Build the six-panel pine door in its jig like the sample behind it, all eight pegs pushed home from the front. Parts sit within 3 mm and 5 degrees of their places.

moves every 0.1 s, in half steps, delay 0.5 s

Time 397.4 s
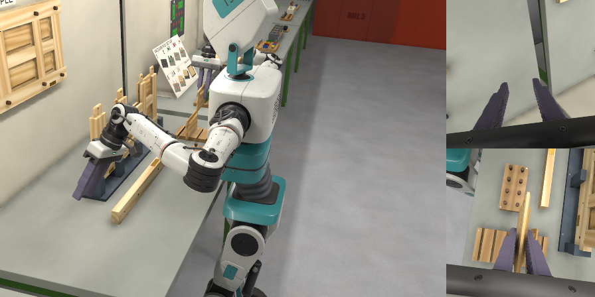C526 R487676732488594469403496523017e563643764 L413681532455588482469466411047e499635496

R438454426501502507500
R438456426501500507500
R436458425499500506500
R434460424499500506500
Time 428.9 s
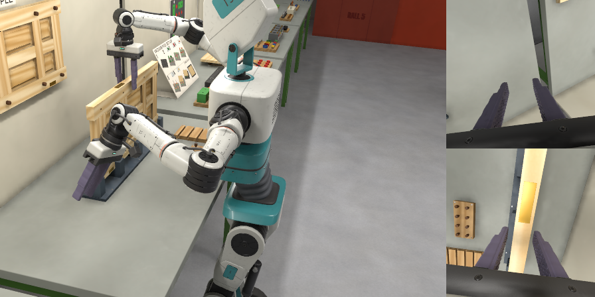C526 R418652683501600504403500524048e481601717 L413681532456588482469466411047e499635496

R558488486
R545498488
hold
R503500499
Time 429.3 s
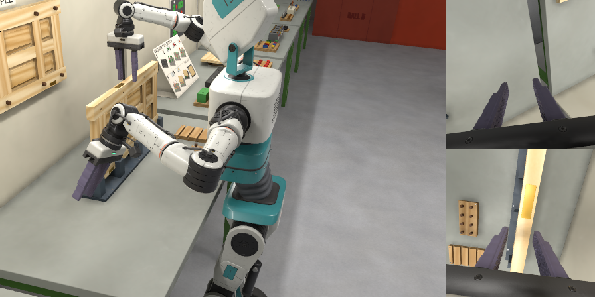C526 R420642682501600504403500524048e482597714 L413681532456588482469466411047e499635496

hold
hold
B494500500
B480500500
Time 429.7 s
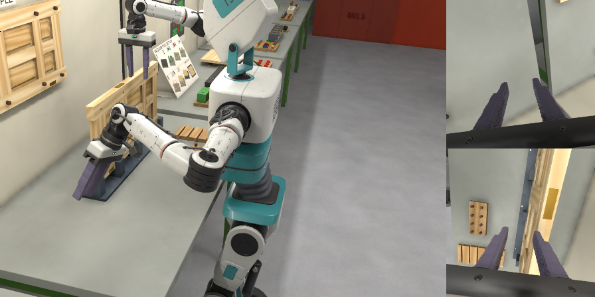C526 R430639679501600504403500524048e487593719 L413681532455588482469466411047e499635496

B465500500
B454500500
B451500500
B455500501
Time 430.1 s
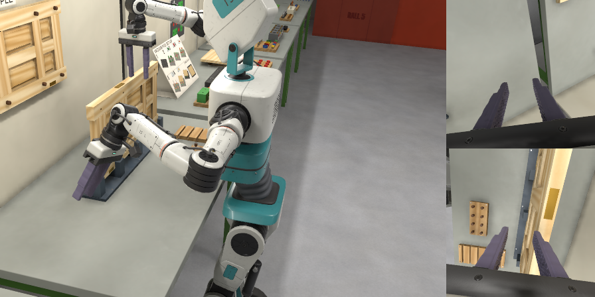C526 R431640679501600504403500524048e488593719 L414681532456588482468466411047e500635495

B467500501
B484500500
hold
hold
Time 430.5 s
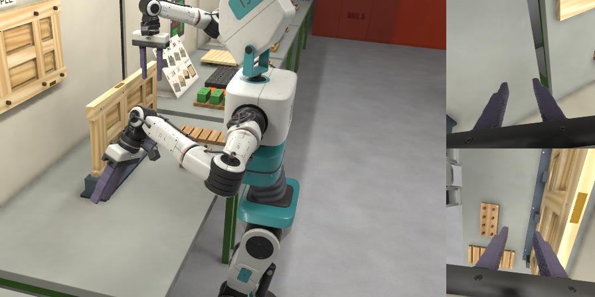C526 R446639675501600504403500524048e500594716 L429681528456588482469466411047e512635492

hold
hold
hold
hold
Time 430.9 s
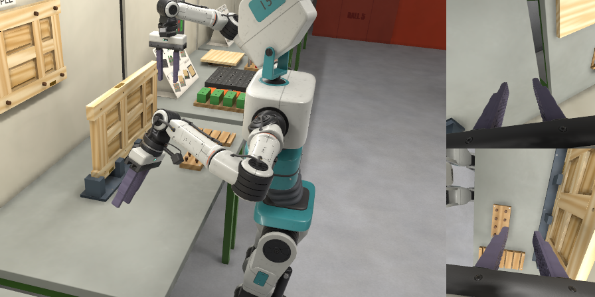C526 R458639673501600504403500523048e515593713 L441681525455588482469466411047e527635489

L515494535498510495500
L535490571497520489500
L539492591498524487500
L538498598499526486500
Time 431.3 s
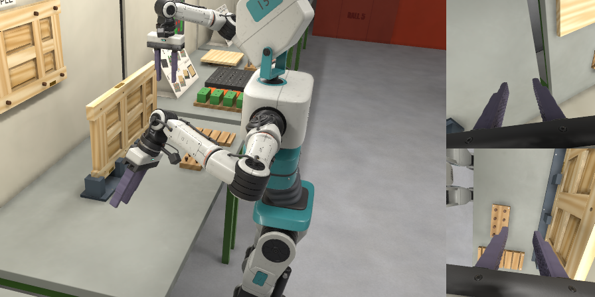C526 R457639673501600504403500524048e514593713 L440681525455588482469466411047e526635489

L538506602499526486500
L537510604499526486500
L536512603499526486500
L534514602500526487500e416516555
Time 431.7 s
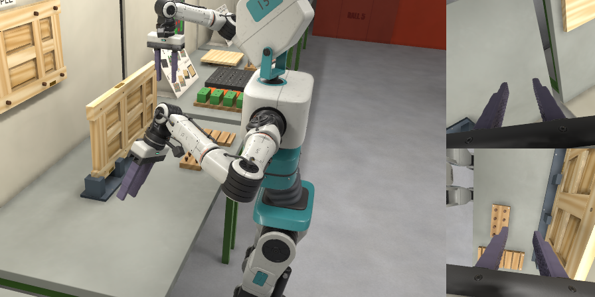C526 R457639673501600504403500523048e514593713 L445680535458590485458467415047e523637490

L533516604500526487500e425490555
L533516604501528489500e432476559
L533518604503528490500e439472558
L534522602504528488489e442478566
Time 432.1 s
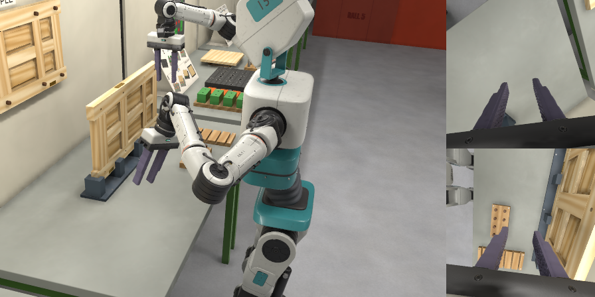C526 R457639673501600504403500524048e514593713 L454681561466594492437471428047e500645500

L531520603504526488500e442490574
L531522603503526490485
L532524601505528491500
L532526601505528491500
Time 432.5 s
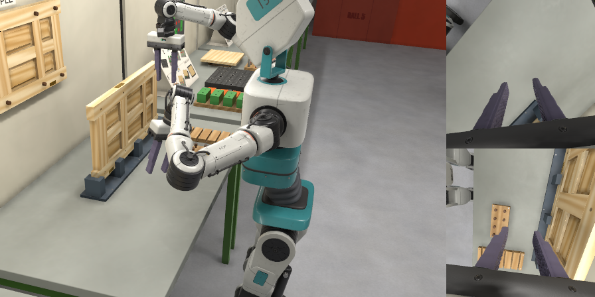C526 R457639673501600504403500524048e514593713 L461685581473596497423477440047e487642509

L531526603506528492500
L531528603506528492500
L529528602506526492500
L530528600506526492500
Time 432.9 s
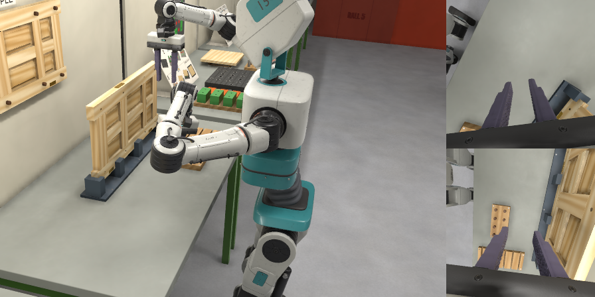C526 R457639673501600504403500523048e514594713 L468689603480598503411484457032e474640526

L529532599508528493500
L529534599510528494500
L529536599509528496500
L529536599509528496500e507522572
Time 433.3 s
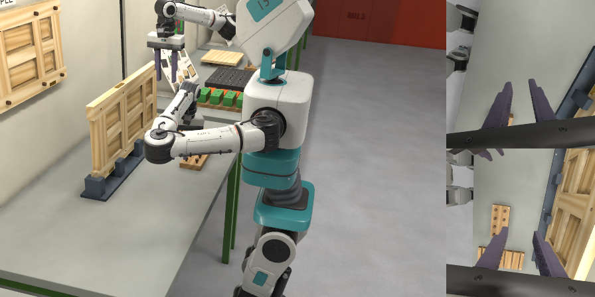C526 R457639673501600504403500524048e514594713 L474695626488599510403491477032e466644546

L528542597510528494500e511524565
L526546591512526495500e514524559
L523546580511524497500e516528551
L517542566510520498500
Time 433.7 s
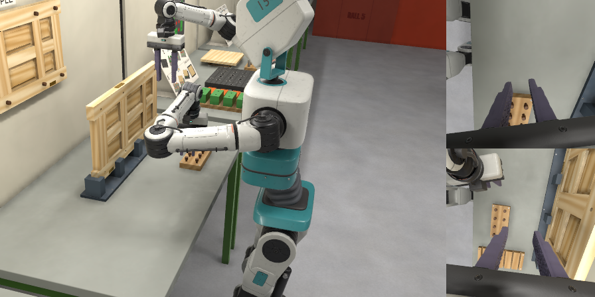C526 R457639673501600504403500523048e514594713 L482704651497599517400497500032e465651568

L510526537507512499500
L501508512
hold
hold
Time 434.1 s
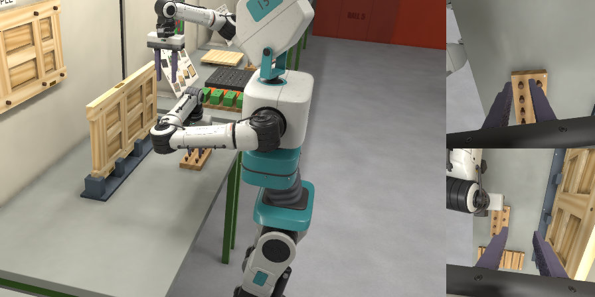C526 R457640673501600504403500524048e514593713 L487712669504597522402501518032e467655580

hold
hold
hold
L498500499
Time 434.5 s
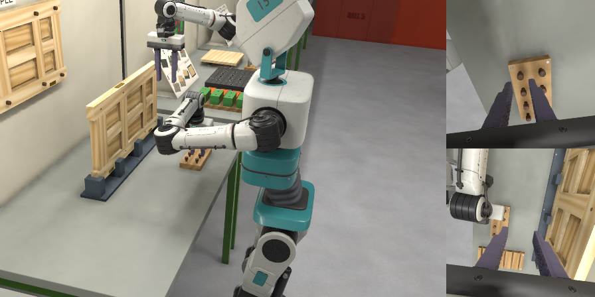C526 R457639673501600504403500523048e514594713 L489717676507597525403500525032e469658586

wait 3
L500512500
L500524500
L500530500
L500526500
L500516500
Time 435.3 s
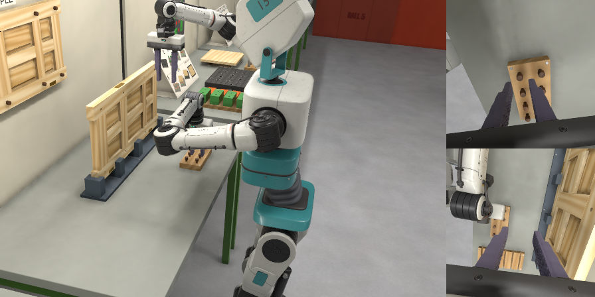C526 R457639673501600504403500524048e514594713 L489717676507596525403500525032e469659585

hold
hold
L500500500498500499468
hold
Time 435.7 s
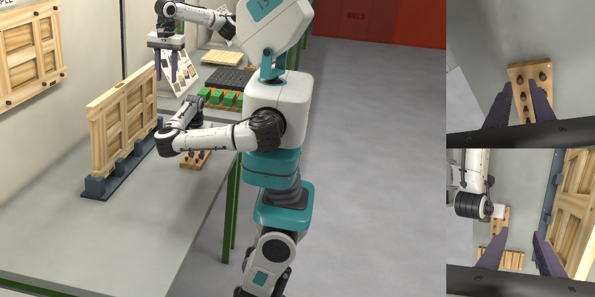C526 R457639673501600504403500524048e514594713 L489722676507597525403500525032e470661585

L499498502500500500500
hold
L500500500
hold
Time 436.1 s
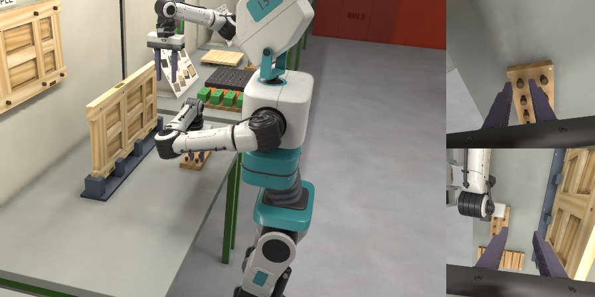C526 R457639673501600504403500524048e514594713 L489723676507596525403500525032e470662585

L500498500
L500480500
L500460500
L500450500
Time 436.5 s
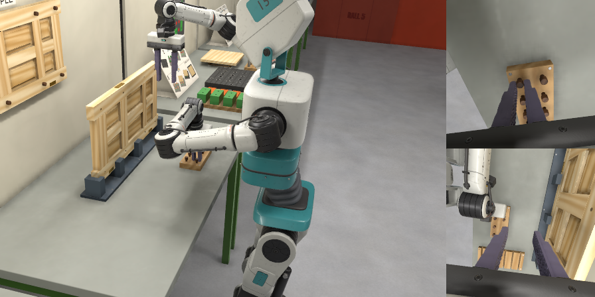C526 R457639673501600504403500524048e514594713 L489723676507597525403501525013e470662585

L500452500
L500470500
L500490500
hold
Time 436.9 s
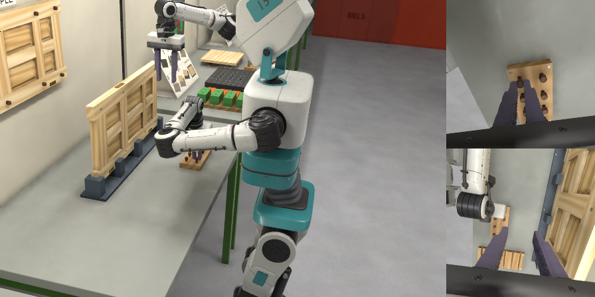C526 R457639673501600504403500524048e514594713 L489718676507597525403501525013e469660586

L500500500
R502500505 L497498496501502503500
R514496533504498505500e528484524 L482488486501512514500
R529496565509496509500e551478548 L467478473503522529500
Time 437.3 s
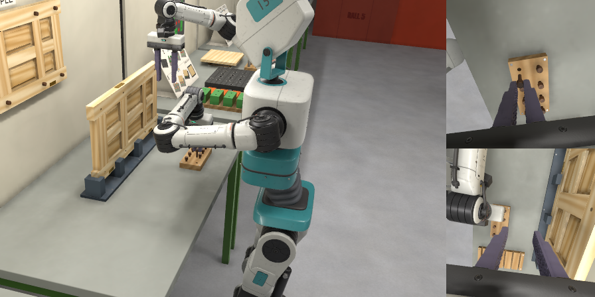C526 R457639673501600504403500524048e514594713 L489712676507597525403501525013e469657586

R539506584509494509500e559492568 L459478462503528538500
R539522589510494507500e558508574 L452486454501532541500
R538532591510496507500e558518574 L447494451498534542500
R540538587510496507500e560526571 L448498449495532543500
R540540587510494507500e560530566 L449502450493530544500
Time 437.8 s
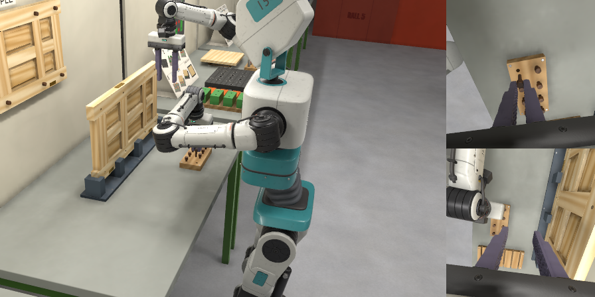C526 R458639676500600506403499523048e517592715 L487711674504597525404496529013e468655585

R538542586510494507500e561536560 L448504449491530543500
R536544585510496507500e563540556 L446506448488530544500
R537544583511496506500 L446508448485528544500
R537544583511496506500 L446510448484526543500
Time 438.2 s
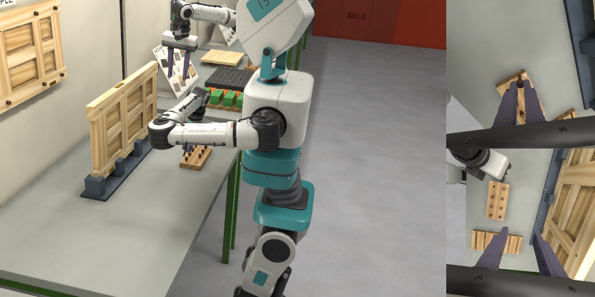C526 R467643695492599512402490519048e530593731 L477707665481594528419468550013e465649575

R537548583510496507500 L444510447481524544500
R537548583510496507500 L444510447479524543500
R537548583511496506500 L443512449477522542500
R537548583511496506500 L441512448476520544500e500488484
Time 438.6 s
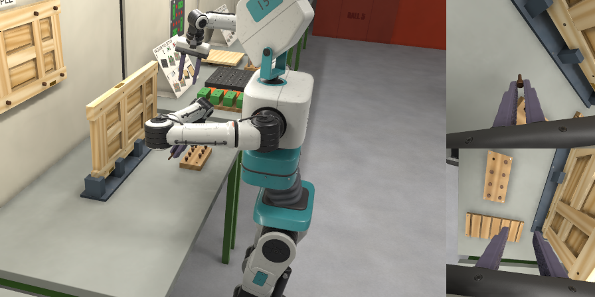C526 R475653714485597519403482514048e544601745 L465708653457585530448450569013e464644565

R537548583511496506500 L441510450474518545500e500492491
R537548583511496506500 L438510451472516544500e499498493
R534546580510496507500 L433510451470512543500
R532542572510498507500 L431510454470510543500
